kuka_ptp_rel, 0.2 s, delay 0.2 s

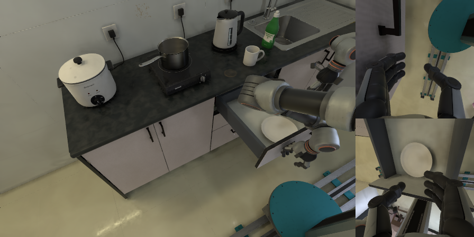R joints 60 44 -88 108 -106 59 -28, 420 -102 888, 0 37 -93, 0 -93 -37, 40, tips 0 -30 145, 23 28 147, 0 28 147, -23 29 147. L joints 66 13 -134 116 -147 69 -51, 241 117 732, 17 -1 -98, -98 0 -17, 40, tips 0 30 145, 23 -28 146, 0 -28 146, -23 -29 147. Torso joints 795. Base. Camera 98 714 1605, 58 -20 -79, -44 -89 -9

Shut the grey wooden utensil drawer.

R: GRIP(39.9)
L: PTP_REL {A1 0.37, A2 0.11, A3 0.07, A4 -0.09, A5 0.34, A6 -0.32, A7 -0.30}
L: GRIP(40.4)
